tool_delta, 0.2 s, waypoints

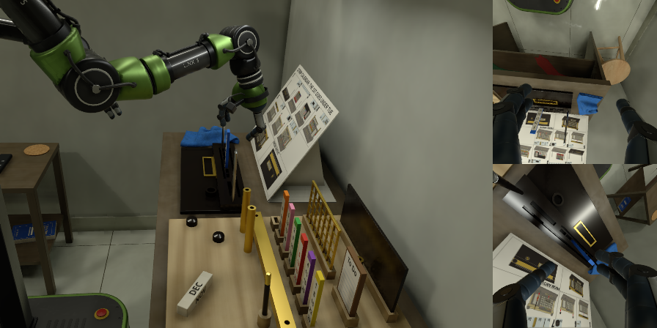R 11 440 1000, -20 91 35, -83 -35 43, 60, tips 0 -39 145, 12 38 146, -12 40 147. L -350 464 1173, 47 88 6, -14 1 99, 126, tips 0 72 146, 12 -71 147, -12 -71 147. Base. Camera 1423, 4 48 88, 100 -7 0

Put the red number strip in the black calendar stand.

R556446452500500500499t500499500i500500500m500498500 L500500500500501500499t500500500i500501500m500500501 B500500500
